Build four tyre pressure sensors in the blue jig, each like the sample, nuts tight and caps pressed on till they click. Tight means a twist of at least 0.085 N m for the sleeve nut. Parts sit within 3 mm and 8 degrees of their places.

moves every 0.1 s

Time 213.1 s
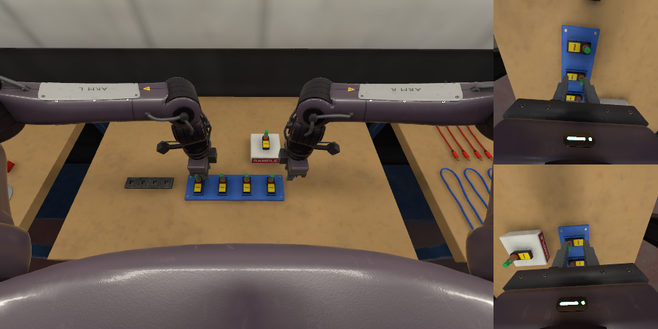C560 R537645322500600500500500400028e599549298 L466645323500600500500500600028e405550299 E500560

R533496480 L460495477
R528498483 L458498476e463496469
R522500486 L457499475e466497466
R515500490 L457500474e467499462
R508500495 L459501475e470500460
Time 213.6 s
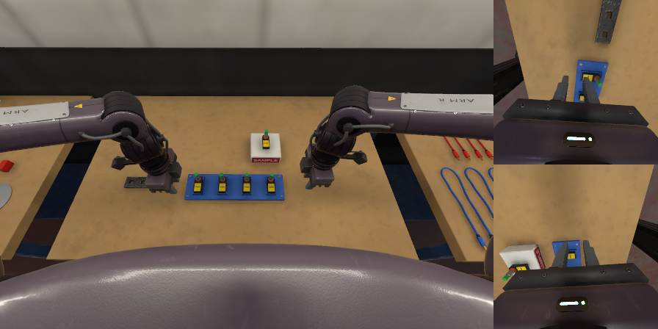C560 R549644315500600500500500400028e611546287 L443644310500600500501500600028e384548281 E500560

R503499498 L463500478
L469500481
L476500485
L484499489
R501500499 L490499493
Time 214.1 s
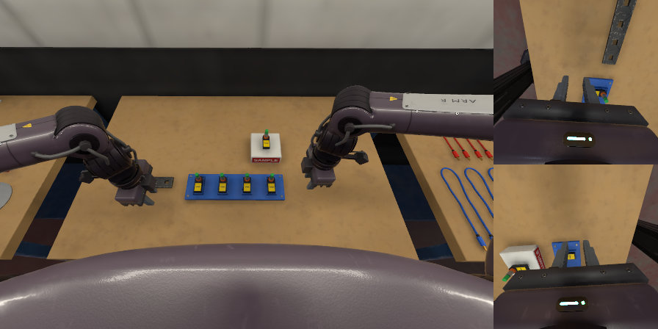C560 R550643316500600500500500400028e612546287 L430644303500600500501500600028e375549263 E500560

L495500496
L498500498
L500499499
hold
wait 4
R501500499 L502499499
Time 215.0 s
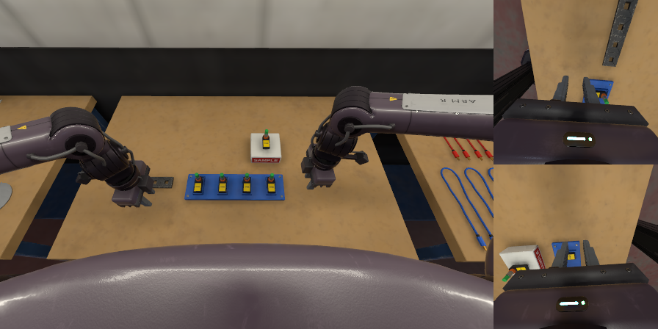C560 R550644315500600500500500400028e612546287 L429644302500600500501500600028e374549261 E500560

hold
hold
hold
hold
hold
